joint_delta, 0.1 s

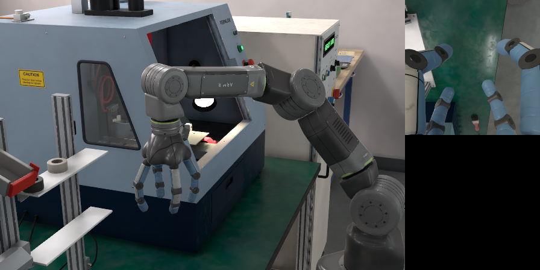R joints -127 -37 -106 70 145 -97 103, 525 -80 344, 0 0 -100, 0 100 0, 62, tips 0 -46 150, 53 0 151, 0 32 151, -53 0 151. Camera 890 950 849, -38 -87 -32, -92 40 -1

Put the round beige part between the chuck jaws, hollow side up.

R500500500500500500500478t500508496i495500498m500484495r505500498
